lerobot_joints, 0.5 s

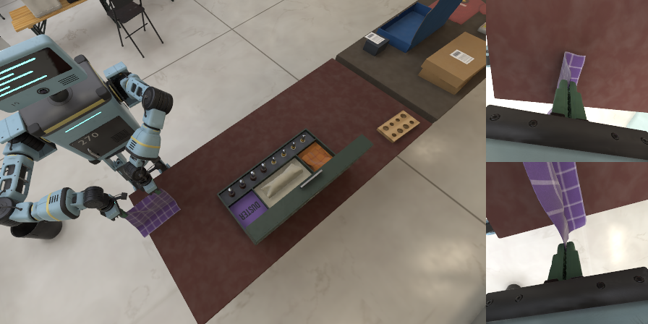R joints 103 31 -99 102 -99 79 -18, 476 -118 980, 13 1 -99, 99 1 13, 2. L joints 124 14 -127 98 101 -56 -14, 475 69 979, 13 0 -99, 99 0 13, 2. Torso joints 496. Base. Camera 1099 252 2036, -41 21 -89, 60 80 -9
{"right_j1.pos": 103.3, "right_j2.pos": 30.8, "right_j3.pos": -99.3, "right_j4.pos": 102.0, "right_j5.pos": -98.5, "right_j6.pos": 78.5, "right_j7.pos": -17.9, "right_grip.pos": 2, "left_j1.pos": 123.9, "left_j2.pos": 14.5, "left_j3.pos": -126.7, "left_j4.pos": 97.9, "left_j5.pos": 100.9, "left_j6.pos": -55.9, "left_j7.pos": -14.1, "left_grip.pos": 2, "t1.pos": 495.6, "forward.pos": 0.0, "left.pos": 0.0, "turn_left.pos": 0.0}

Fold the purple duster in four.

{"right_j1.pos": 100.5, "right_j2.pos": 33.1, "right_j3.pos": -102.6, "right_j4.pos": 112.5, "right_j5.pos": -108.1, "right_j6.pos": 76.3, "right_j7.pos": -7.6, "right_grip.pos": 0, "left_j1.pos": 120.7, "left_j2.pos": 16.3, "left_j3.pos": -126.2, "left_j4.pos": 108.4, "left_j5.pos": 85.9, "left_j6.pos": -55.2, "left_j7.pos": 1.1, "left_grip.pos": 0, "t1.pos": 493.4, "forward.pos": 0.1, "left.pos": 0.1, "turn_left.pos": 0.0}
